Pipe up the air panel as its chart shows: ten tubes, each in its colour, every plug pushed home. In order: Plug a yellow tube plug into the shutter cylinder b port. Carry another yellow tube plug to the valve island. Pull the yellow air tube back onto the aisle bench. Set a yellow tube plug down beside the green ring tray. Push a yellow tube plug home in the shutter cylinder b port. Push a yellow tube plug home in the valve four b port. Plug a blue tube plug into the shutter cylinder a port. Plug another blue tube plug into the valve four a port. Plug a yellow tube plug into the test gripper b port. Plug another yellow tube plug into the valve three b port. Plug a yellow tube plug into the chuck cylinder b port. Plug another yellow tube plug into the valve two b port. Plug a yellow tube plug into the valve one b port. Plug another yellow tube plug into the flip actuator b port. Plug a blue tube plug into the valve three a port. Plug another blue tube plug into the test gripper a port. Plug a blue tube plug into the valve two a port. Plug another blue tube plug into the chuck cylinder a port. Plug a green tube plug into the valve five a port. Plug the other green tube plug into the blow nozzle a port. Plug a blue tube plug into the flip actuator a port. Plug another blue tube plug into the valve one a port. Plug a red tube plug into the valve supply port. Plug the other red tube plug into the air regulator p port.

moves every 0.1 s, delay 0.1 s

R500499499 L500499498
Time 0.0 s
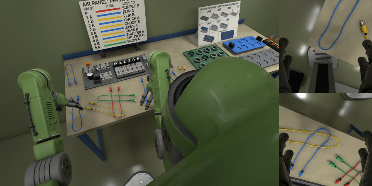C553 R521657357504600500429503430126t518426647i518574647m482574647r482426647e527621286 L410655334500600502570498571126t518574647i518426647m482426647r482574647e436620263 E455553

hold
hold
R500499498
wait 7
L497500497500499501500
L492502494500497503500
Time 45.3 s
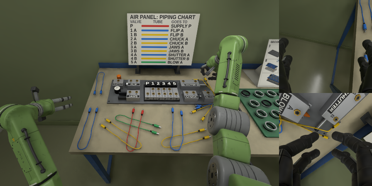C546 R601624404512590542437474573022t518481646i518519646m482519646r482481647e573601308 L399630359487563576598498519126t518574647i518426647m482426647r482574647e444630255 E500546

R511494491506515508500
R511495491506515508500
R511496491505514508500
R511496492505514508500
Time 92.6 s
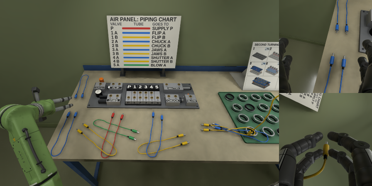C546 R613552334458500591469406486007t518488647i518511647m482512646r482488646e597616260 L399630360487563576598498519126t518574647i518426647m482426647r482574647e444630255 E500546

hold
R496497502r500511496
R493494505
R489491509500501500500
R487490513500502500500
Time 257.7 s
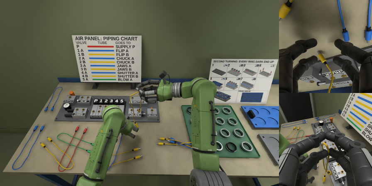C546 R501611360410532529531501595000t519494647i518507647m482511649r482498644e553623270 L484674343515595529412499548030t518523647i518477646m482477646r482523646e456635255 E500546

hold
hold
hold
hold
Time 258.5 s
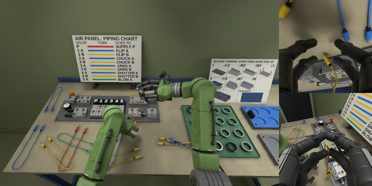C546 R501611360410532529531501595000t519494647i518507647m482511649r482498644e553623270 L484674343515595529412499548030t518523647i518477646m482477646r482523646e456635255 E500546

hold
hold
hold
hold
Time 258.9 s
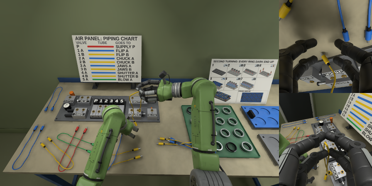C546 R501611360410532529531501595000t519494647i518507647m482511649r482498644e553623270 L484674343515595529412499548030t518523647i518477646m482477646r482523646e456635255 E500546

hold
hold
hold
hold
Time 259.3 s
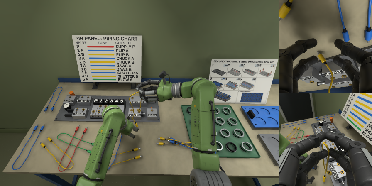C546 R501611360410532529531501595000t519494647i518507647m482511649r482498644e553623270 L484674343515595529412499548030t518523647i518477646m482477646r482523646e456635255 E500546

hold
hold
hold
hold
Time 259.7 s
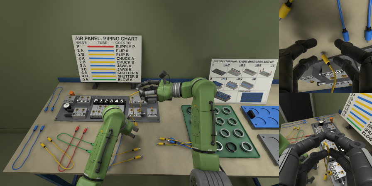C546 R501611360410532529531501595000t519494647i518507647m482511649r482498644e553623270 L484674343515595529412499548030t518523647i518477646m482477646r482523646e456635255 E500546

hold
hold
hold
hold
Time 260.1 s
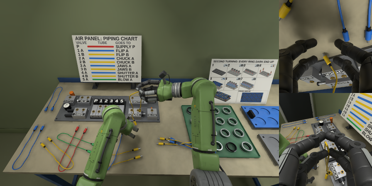C546 R501611360410532529531501595000t519494647i518507647m482511649r482498644e553623270 L484674343515595529412499548030t518523647i518477646m482477646r482523646e456635255 E500546

hold
hold
hold
hold
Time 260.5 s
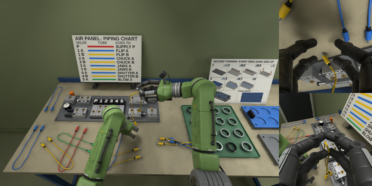C546 R501611360410532529531501595000t519494647i518507647m482511649r482498644e553623270 L484674343515595529412499548030t518523647i518477646m482477646r482523646e456635255 E500546

hold
hold
hold
hold
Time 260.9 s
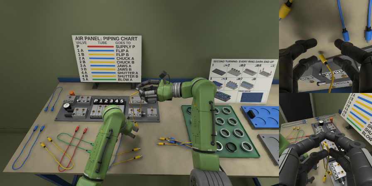C546 R501611360410532529531501595000t519494647i518507647m482511649r482498644e553623270 L484674343515595529412499548030t518523647i518477646m482477646r482523646e456635255 E500546

hold
hold
hold
hold
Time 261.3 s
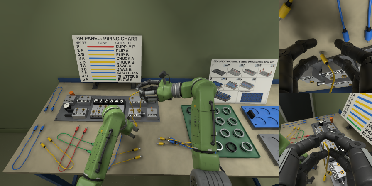C546 R501611360410532529531501595000t519494647i518507647m482511649r482498644e553623270 L484674343515595529412499548030t518523647i518477646m482477646r482523646e456635255 E500546

hold
hold
hold
hold
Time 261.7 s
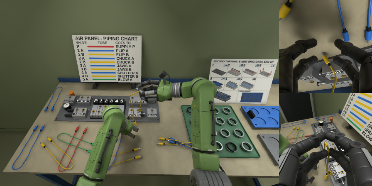C546 R501611360410532529531501595000t519494647i518507647m482511649r482498644e553623270 L484674343515595529412499548030t518523647i518477646m482477646r482523646e456635255 E500546

hold
R505499497e501495497 L497497499501500500500e499494498
R511500496 L493495500
R518500495500499500500 L491493500
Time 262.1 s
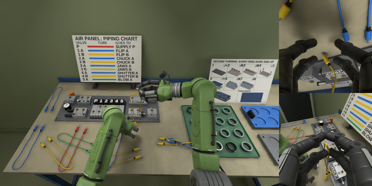C546 R502612360410532529531501595000t519494647i518507647m482511649r482498644e553624269 L483674343514594529412499548030t518523647i518477646m482477646r482523646e455635254 E500546

R523503494500498500500 L489493499500499500500
R526502494500498500500 L487490500501498500500
R527503493500498500500 L486489501
R526504493500498500500 L486489501500499500500
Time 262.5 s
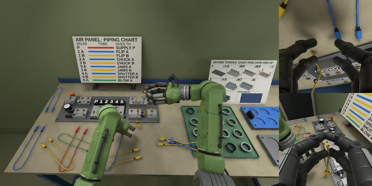C546 R511614358409532528530501595000t519494647i518507647m482511649r482498644e555624268 L479672343514594530412498547030t518523647i518477646m482477646r482523646e455635253 E500546

R525505494500497500500 L486490501500498500500
R526506494 L487491500
R526508495500498499500 L487490501501499500500
R526508495500498499500 L486490501501499500500
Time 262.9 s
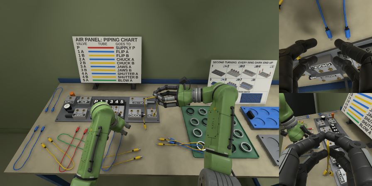C546 R522616355408531525527501596000t519494647i518507647m482511649r482498644e559623268 L473668344514594531411499545030t518523647i518477646m482477646r482523646e454634254 E500546

R525509496500497500500 L486490500501498499500
R524511496500497500500 L486490500
R523513496 L486490501500499500500
R522515495500498500500 L486490501500498500500
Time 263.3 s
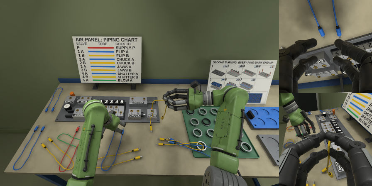C546 R533620354408532522523501597000t519494647i518507647m482511649r482498644e562622270 L467664344514594532410499543030t518523647i518477646m482477646r482523646e453633254 E500546

R521517496500498500500 L487490500
R520518497500498499500 L488491500501499500500
R520518497500498499500 L489493500501499500500
R519519497 L491493500
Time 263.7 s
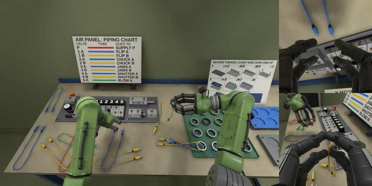C546 R542628352407532520521501598000t519494647i518507647m482511649r482498644e566622271 L462660345514593533409499541030t518523647i518477646m482477646r482523646e452631255 E500546

R518520498500499500500 L493494500500499500500
R516521498500498500500
R516520498 L498499499
R517521497500499499500
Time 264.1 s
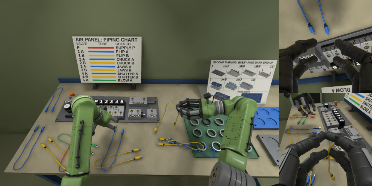C546 R551637352406531517518501598000t519494647i518507647m482511649r482498644e570623273 L459658345514593534408499540030t518523647i518477646m482477646r482523646e452630255 E500546

R517522496500499499500
R516522497
R515522497500499500500
R513523498
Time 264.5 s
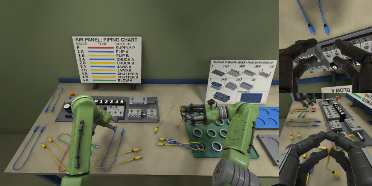C546 R557646351406531516517501599000t519494647i518507647m482511649r482498644e573623275 L459658345513593534408499540030t518523647i518477646m482477646r482523646e452630255 E500546

R512524498500499499500
R510525498500499499500
R508525498
R504526498
